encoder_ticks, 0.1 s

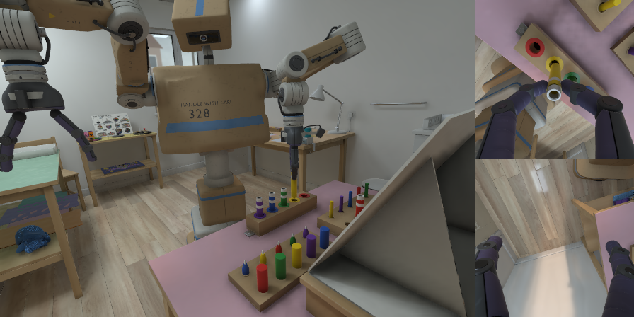R joints 127 -14 105 92 84 33 106, 398 -403 269, 0 0 -100, 0 100 0, 126, tips 0 -74 146, 0 74 147. L joints 113 23 -111 121 -69 11 -18, 327 179 129, 0 0 -100, 91 -42 0, 13, tips 0 15 145, 0 -15 146. Torso joints 455. Base. Camera 940 -156 364, -94 25 -25, 27 96 -6
3491,1883,3245,3089,3001,2428,3251,126,0,-74,146,0,74,147,3338,2306,780,3422,1262,2168,1840,13,0,15,145,0,-15,146,455,0,0,2048

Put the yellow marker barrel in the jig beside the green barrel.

3491,1883,3245,3089,3001,2428,3251,126,0,-74,146,0,74,147,3331,2306,776,3423,1264,2159,1840,0,0,5,141,0,1,140,455,0,0,2048
